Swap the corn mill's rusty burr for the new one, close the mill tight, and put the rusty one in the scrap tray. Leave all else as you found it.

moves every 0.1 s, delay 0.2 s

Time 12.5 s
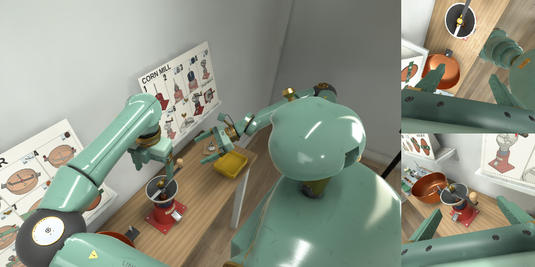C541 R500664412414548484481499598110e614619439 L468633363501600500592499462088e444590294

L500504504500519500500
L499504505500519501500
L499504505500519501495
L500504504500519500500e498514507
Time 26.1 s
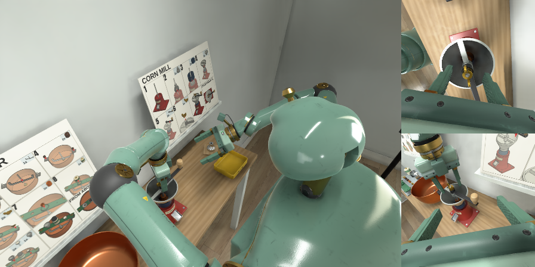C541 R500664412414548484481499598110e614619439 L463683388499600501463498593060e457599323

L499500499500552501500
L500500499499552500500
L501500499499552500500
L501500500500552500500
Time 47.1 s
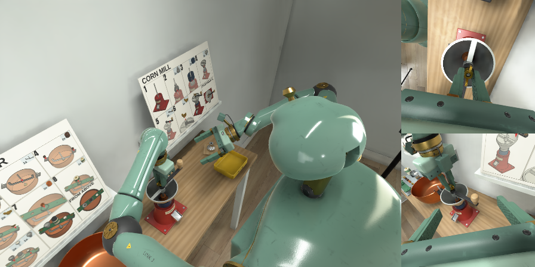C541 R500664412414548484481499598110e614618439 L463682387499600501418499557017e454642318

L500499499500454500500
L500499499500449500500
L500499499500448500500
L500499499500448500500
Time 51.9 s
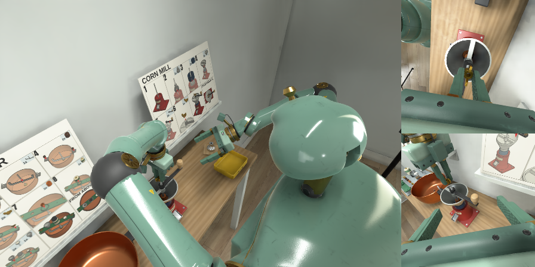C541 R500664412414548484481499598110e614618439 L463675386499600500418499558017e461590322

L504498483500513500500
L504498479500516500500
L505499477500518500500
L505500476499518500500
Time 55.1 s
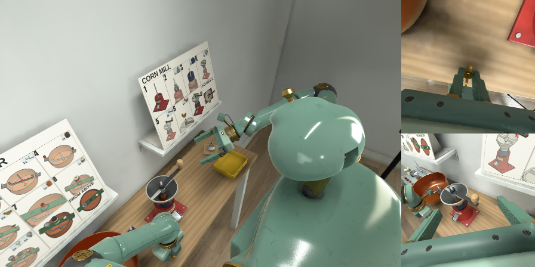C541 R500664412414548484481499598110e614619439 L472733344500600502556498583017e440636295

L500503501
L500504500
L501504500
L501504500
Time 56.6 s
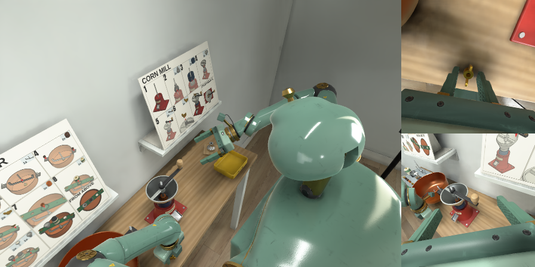C541 R500664412414548484481499598110e614619439 L472736344500600502556499583036e441638295

hold
hold
L500497500
L501493499500501500500
L501488499
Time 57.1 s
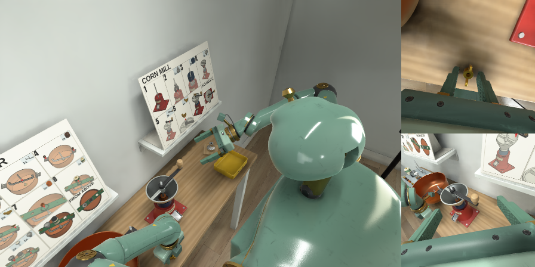C541 R500664412414548484481499598110e614619439 L472736344500600502556499583036e441638295

L500483500500502500500
L500477500500503500500
L501472500500503500500
L500468500499503500500
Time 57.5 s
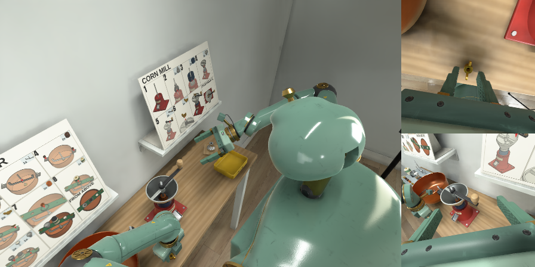C541 R500664412414548484481499598110e614619439 L472729344500600502558498581036e440635295

L499464500499503500500
L499462501500504500500
L499462501500505500500
L499464502499509500500
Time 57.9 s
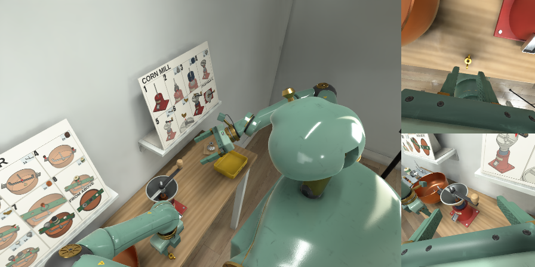C541 R500664412414548484481499598110e614619439 L472715344500600502562499578036e438625293

L499466503499512500505
L499467505500515500500
L499469506500518500500
L499470506499519500500
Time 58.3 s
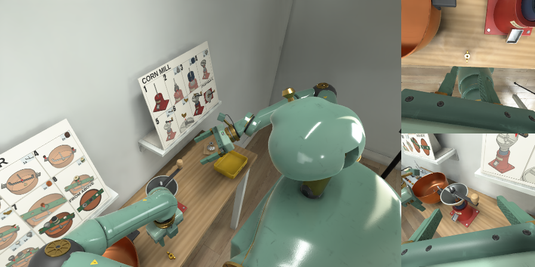C541 R500664412414548484481499598110e614619439 L472699346500600502573499568041e437614291

L498470506499519500500
L498469507500519500500
L498471508500518500503
L498475511499518500500
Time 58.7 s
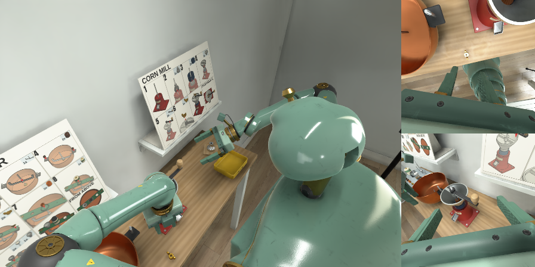C541 R500664412414548484481499598110e614619439 L471686349500600502590499544041e438606289

L498480515499518500500
L496487521500519500496
L494493526500519500500
L493496529500518501500
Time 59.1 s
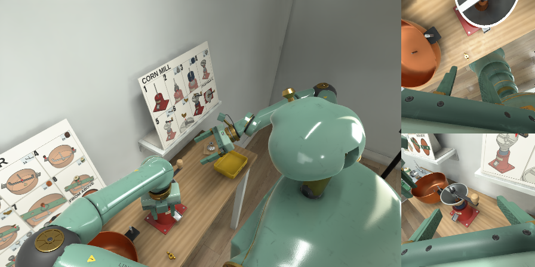C541 R500664412414548484481499598110e614619439 L471676355501600501598499518042e439602291

L493496529501518501500
L495497528501519500500
L495497529500519500500
L494498530500518501500
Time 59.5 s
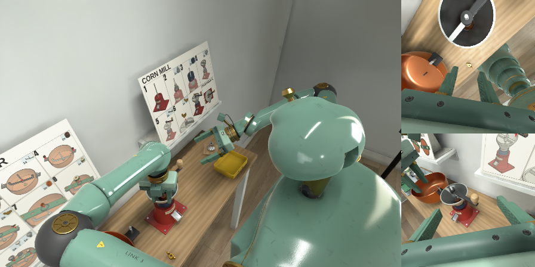C541 R500664412414548484481499598110e614619439 L468674368501600501599499489040e441604299

L494498530501518501500
L495497530501518500500
L495498529501518500500
L496505524501515501500
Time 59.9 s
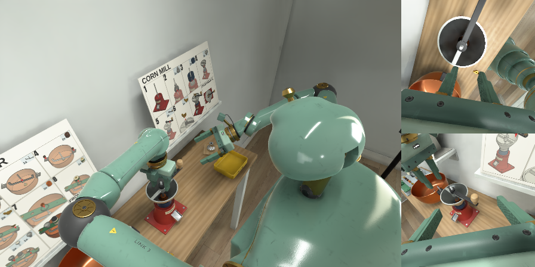C541 R500664412414548484481499598110e614619439 L466673381501600500592499462040e445608309

L497514517501511501500
L498522509501506501500
L498526503
L498524501
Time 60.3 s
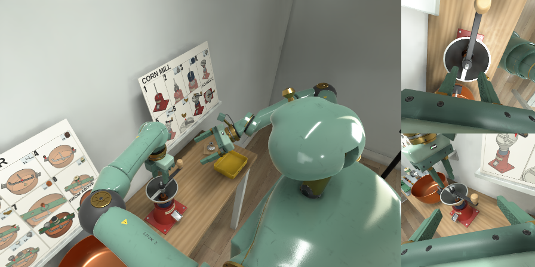C541 R500664412414548484481499598110e614619439 L465676390501600500583499444040e449613317

L499519500
L500512499
L500507499500500500500
L499503499
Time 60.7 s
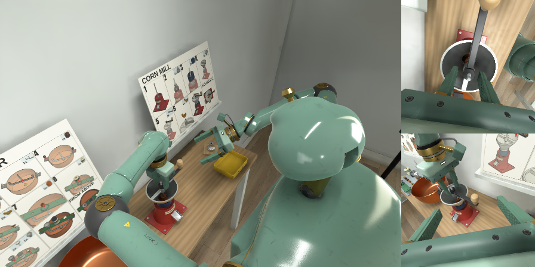C541 R500664412414548484481499598110e614619439 L465686391501600500582499443040e450620319

hold
hold
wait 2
L501499499500500500492
L501499499500500500460
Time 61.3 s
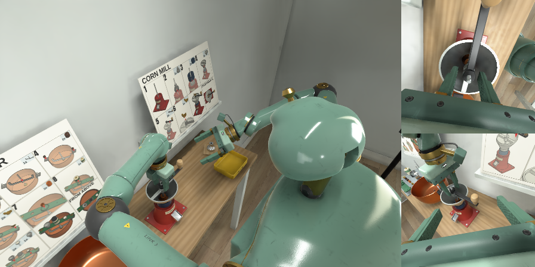C541 R500664412414548484481499598110e614619439 L465687390501600500582499443040e450621318

hold
L500499499
hold
hold
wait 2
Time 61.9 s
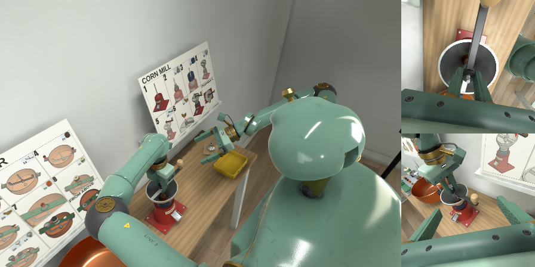C541 R500664412414548484481499598110e614619439 L465687390501600500582499443022e450621318

L501498499
L501495499
L500493499
L501490499
L501489499
L501487499
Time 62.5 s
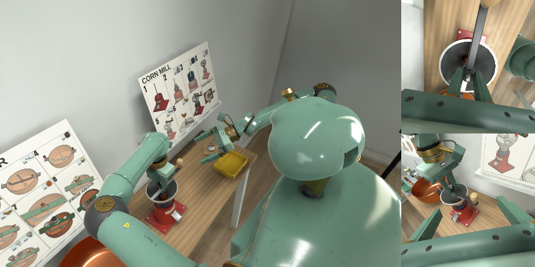C541 R500664412414548484481499598110e614619439 L465685390501600500582499443022e450620318

L501487499
L501487499
L501488499
L501490499
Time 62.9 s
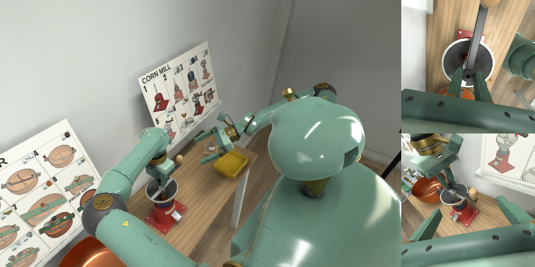C541 R500664412414548484481499598110e614619439 L465680390501600500582500443022e450617318

L500492500
L500494500
hold
L501498500
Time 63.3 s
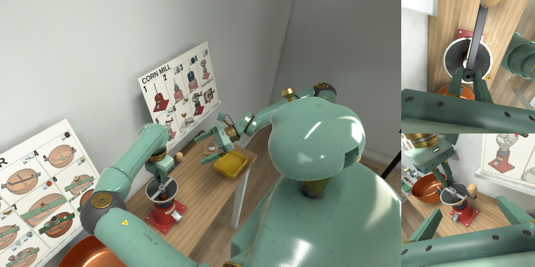C541 R500664412414548484481499598110e614619439 L465677390501600500582499443022e450615318

hold
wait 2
L500499497
L501499494
L502499490
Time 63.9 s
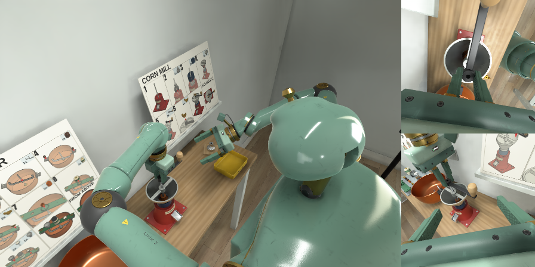C541 R500664412414548484481499598110e614619439 L465676390501600500582499443022e450614318

L503499485
L504499479
L506500475
L508500471
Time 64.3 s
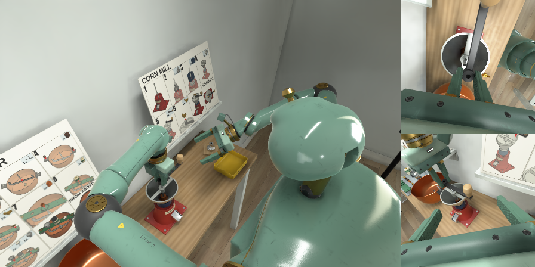C541 R500664412414548483481499598110e614619439 L466676386500600500582500443022e447614314

L511500467
L516501466
L519502466
L520503466
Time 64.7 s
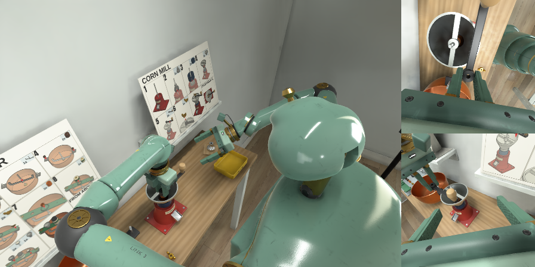C541 R500664412414548483481499598110e614619439 L469676374500600501582500443022e442612305

L520504466
L518508471
L514514477
L509524486
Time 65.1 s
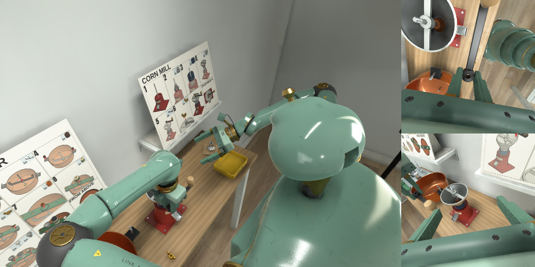C541 R500664412414548483481500598110e614619439 L477678359500600501582500443022e439611297

L506532493
L505535496
L504536497
L502536497
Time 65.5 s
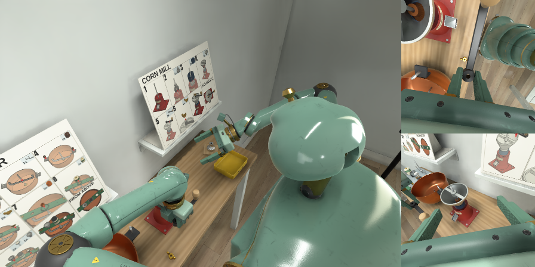C541 R500664412414548484481499598110e614619439 L482688352501600500582499443022e438617295

L501536497
L500538499
L499538501
L499537501
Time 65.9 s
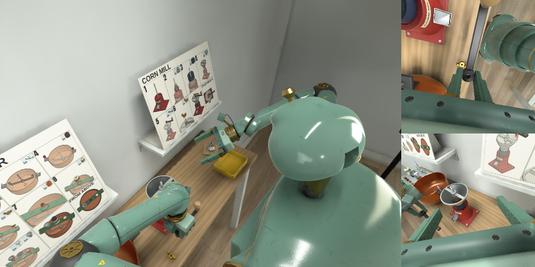C541 R500664412414548484481499598110e614619439 L483704351501600500582499443022e439628296

L499535501
L501531500
L501526500
L500521500
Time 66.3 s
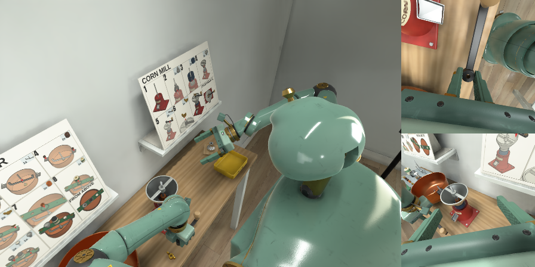C541 R500664412414548484481499598110e614619439 L482721352501600500582499443022e441640296

L500516500
L501510500
L501506500
L500503500
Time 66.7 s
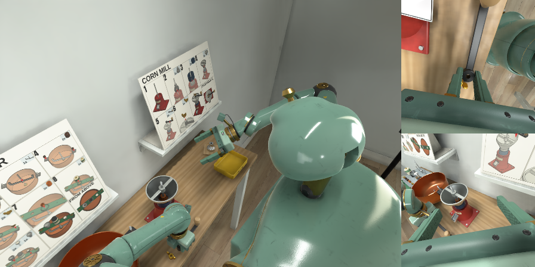C541 R500664412414548484481499598110e614619439 L482731352501600500582499443022e444646297

L499502500
L500502500
L500503500
L500504500
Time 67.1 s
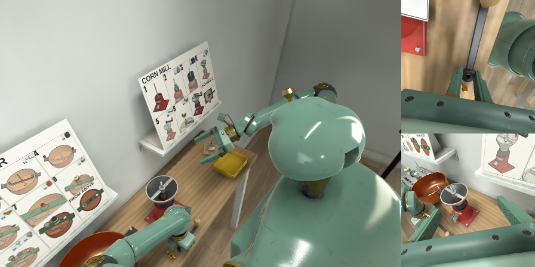C541 R500664412414548484481499598110e614619439 L482733352501600500582499443022e444648297

L500505500
L500505499
hold
hold
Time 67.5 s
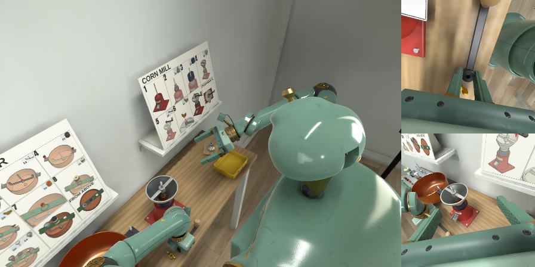C541 R500664412414548484481499598110e614619439 L482735352501600501582499443022e445649296

hold
L500500499499500501518
hold
hold
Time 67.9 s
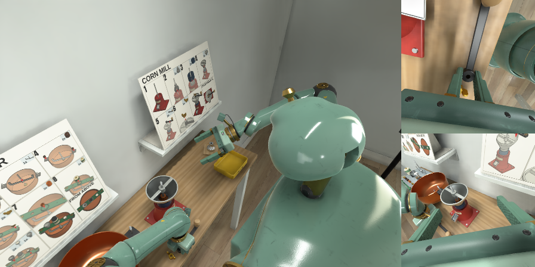C541 R500664412414548484481499598110e614619439 L482736352501600501583500444025e445650296

hold
hold
L500497500
L500493500
L499487500
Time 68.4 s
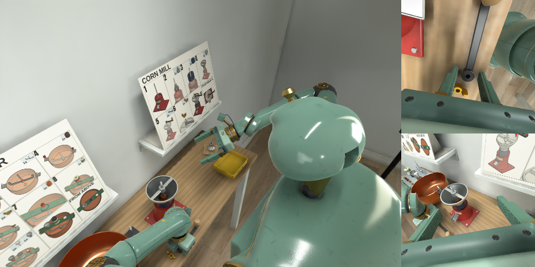C541 R500664412414548484481499598110e614619439 L482736352501600500583500444040e445649297

L500482500
L500476500
L500471500
L500466499
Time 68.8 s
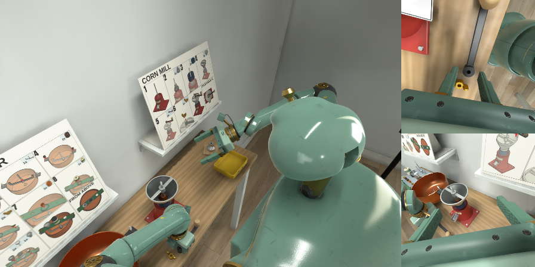C541 R500664412414548484481499598110e614619439 L482731352500600500583500444040e443646296

L501463498
L501462498
L501462499
L500462501
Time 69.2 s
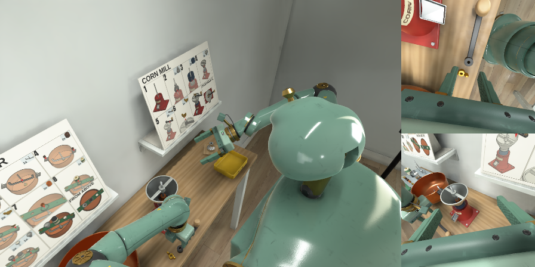C541 R500664412414548484481499598110e614619439 L482716352500600501583500444040e440637296

L500462502
L498461503
L497462504
L497462506
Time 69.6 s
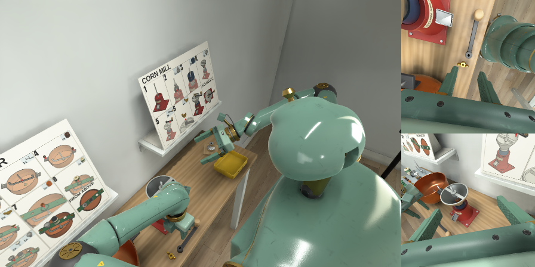C541 R500664412414548484481499598110e614619439 L482700352500600501583500444040e439625295

L497463507
L496468511
L493474516
L489483524
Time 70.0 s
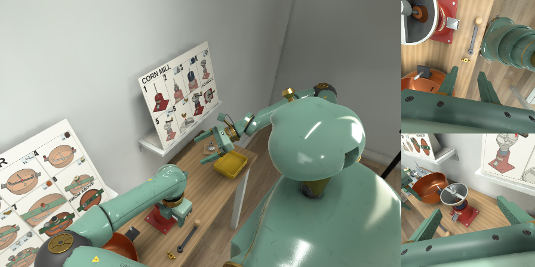C541 R500664412414548484481499598110e614619439 L481683354500600501583500444040e439613295

L486491530
L486496533
L486496535
L485497535
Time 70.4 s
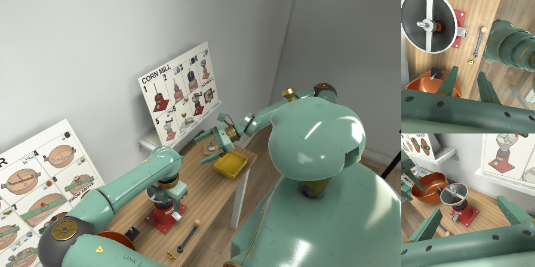C541 R500664412414548484481499598110e614619439 L476675364501600500583499444040e441609300

L484498535
L484500534
L486503531
L491513522
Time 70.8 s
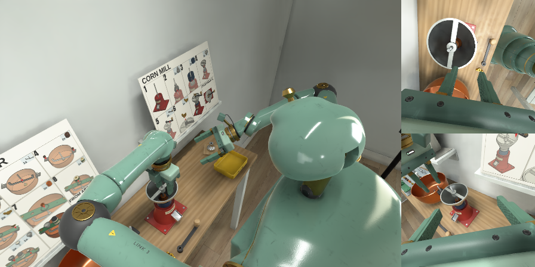C541 R500664412414548484481499598110e614619439 L470674379501600500583499444040e445610310

L494523513
L497529505
L499530501
L500526500
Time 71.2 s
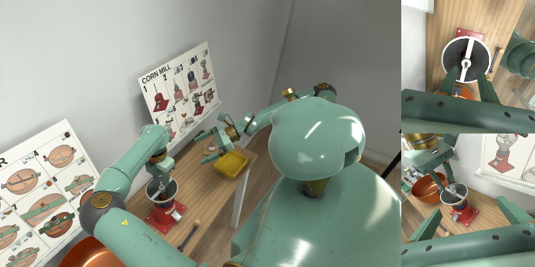C541 R500664412414548484481499598110e614619439 L465679390501600499583499444040e450616318

L500520501
L500513500
L501508499
hold
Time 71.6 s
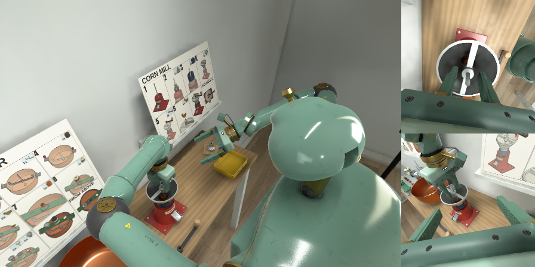C541 R500664412414548484481499598110e614619439 L465690390501600500583499444040e450623319

L500501499
hold
hold
L500500500500500500492
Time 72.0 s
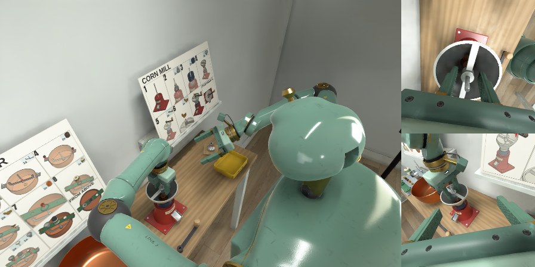C541 R500664412414548484481499598110e614619439 L465692390501600500583500444040e450624319

L500500500500500500460
L500499500
hold
hold
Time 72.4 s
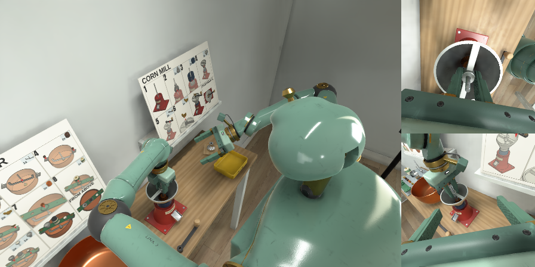C541 R500664412414548484481499598110e614619439 L465692390501600500583499444022e450624319

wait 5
L501498499
hold
hold
hold
L500498500
L500497500
L500495499
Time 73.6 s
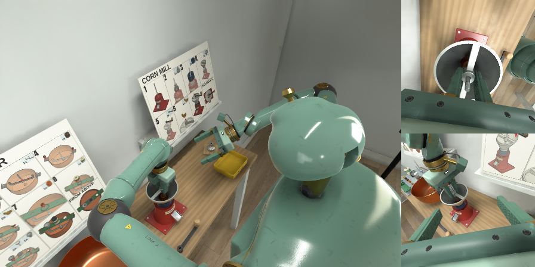C541 R500664412414548484481499598110e614619439 L465692390501600500583500444022e450624319

L501493499
L501494500
L500495500
hold
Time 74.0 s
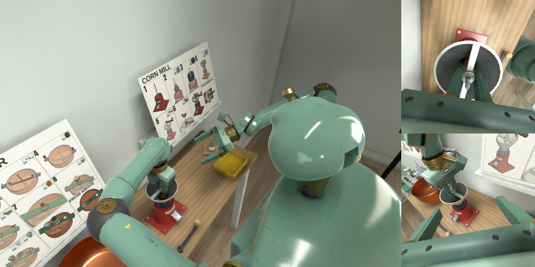C541 R500664412414548484481499598110e614619439 L465691390501600500583500444022e450623318

hold
hold
hold
L501497500
L501495500
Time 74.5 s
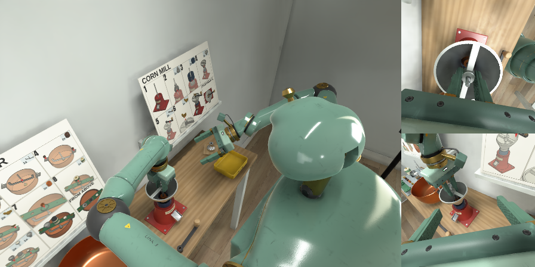C541 R500664412414548484481499598110e614619439 L465690390501600500583500444022e450623319

L500492499
L500489499
L500485500
L500482500
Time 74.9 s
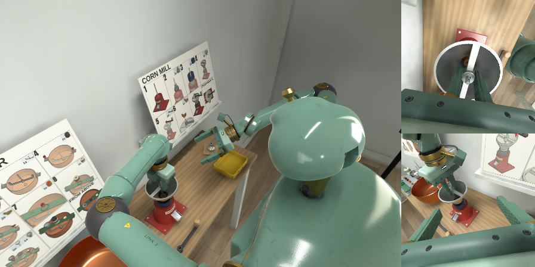C541 R500664412414548484481499598110e614619439 L465688390501600500583500444022e450622318

L501481500
L501482499
L501484499
L501487499
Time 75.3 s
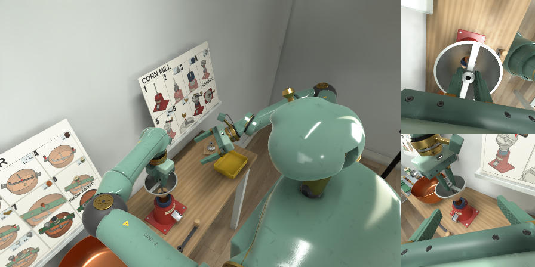C541 R500664412414548484481499598110e614619439 L465680390501600500583500444022e450618318

L500490500
L500494500
hold
hold
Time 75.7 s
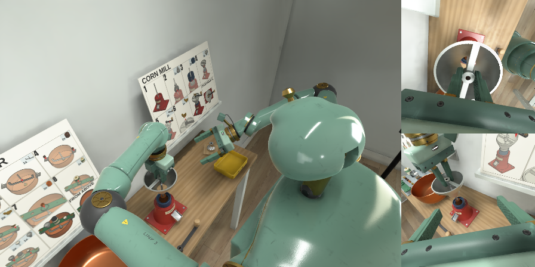C541 R500664412414548484481499598110e614619439 L465675390501600500583500444022e450614318

hold
L500496499
L500493499
L500489499
L501485500
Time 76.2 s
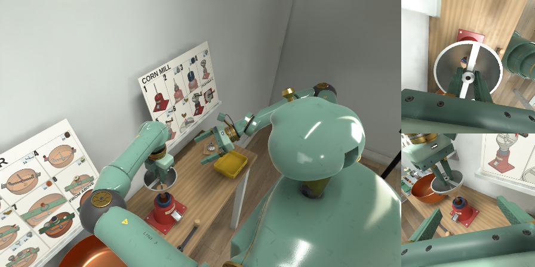C541 R500664412414548484481499598110e614619439 L465674390501600500583500444022e450614318

L501482500
L502480500
L501480500
L501483499
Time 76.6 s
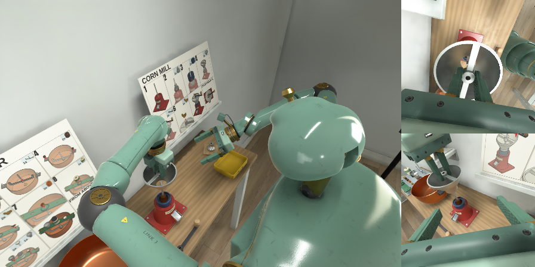C541 R500664412414548484481499598110e614619439 L465668390501600500583500444022e450610317

L500488499
L499493499
L499496498500499500500
L499497496500497500500
